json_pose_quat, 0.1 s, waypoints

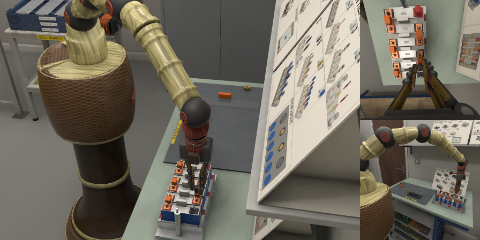R 556 -569 154, -1 1 -100, 100 -6 -1, 16. Base. Camera 706 -1544 1136, -16 79 -59, 99 16 -4
{"arm": {"position": [0.556, -0.569, 0.154], "rotation": [0.006, -0.728, -0.686, 0.000], "gripper": 0.016}, "base": [0.000, 0.000, 0.000]}

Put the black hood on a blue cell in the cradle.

{"arm": {"position": [0.554, -0.621, 0.150], "rotation": [0.003, -0.727, -0.686, 0.001], "gripper": 0.000}, "base": [0.000, -0.001, 0.000]}
